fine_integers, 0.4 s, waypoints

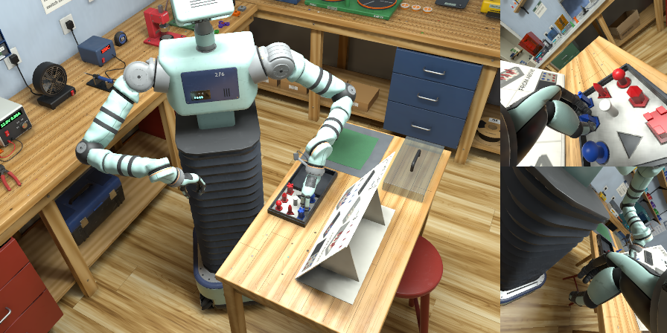R 298 -103 113, 0 0 -100, -43 90 0, 26, tips 12 20 104, 18 58 105, 3 59 106. L 338 285 41, -3 -6 -100, -93 37 0, 14, tips 11 -26 105, 18 -51 106, 3 -55 105. Base. Camera 1460 58 1320, -72 3 -69, 10 99 -6
29791,-10254,11267,-6975,30599,4,2629,1248,1979,10438,1779,5833,10523,289,5903,10577,33816,28537,4096,17366,-25521,486,1427,1148,-2581,10474,1819,-5054,10552,297,-5482,10508,0,0,0

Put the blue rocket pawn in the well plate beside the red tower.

29786,-10247,11268,-6975,30597,4,2641,1260,1971,10440,1775,5764,10556,294,5866,10571,33822,28540,4095,17367,-25520,486,2379,1204,-2198,10474,1811,-5697,10551,297,-5743,10509,-6,11,-1
